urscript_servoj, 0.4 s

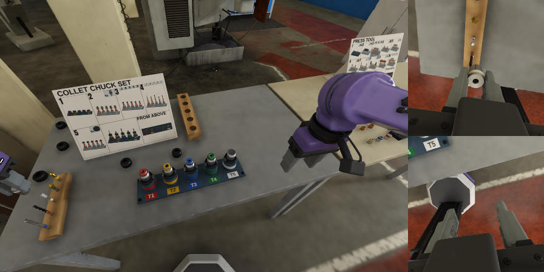R joints 154 68 50 131 -24 -113 82, 356 -248 1104, 1 0 -100, 19 -98 0, 59. L joints 112 111 88 120 -32 -143 81, 315 507 1051, -1 1 -100, 27 -96 -1, 25. Torso joints 759. Base. Head 0 49. Camera 128 0 1472, 66 0 -75, 0 -100 0
servoj([2.6875, 1.1912, 0.8688, 2.2839, -0.4210, -1.9785, 1.4232]) # right
rq_move(94) # right
servoj([1.9583, 1.9336, 1.5282, 2.0866, -0.5601, -2.4874, 1.4075]) # left
rq_move(189) # left
set_torso([0.759])
set_base([0.000, 0.000, 0.0000])
set_head([-0.0012, 0.8493])

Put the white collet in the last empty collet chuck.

servoj([2.6872, 1.1921, 0.8685, 2.2838, -0.4217, -1.9782, 1.4224]) # right
servoj([1.9385, 1.7109, 1.4867, 2.1903, -0.6031, -2.3107, 1.5389]) # left
rq_move(254) # left
set_base([0.000, 0.000, -0.0002])
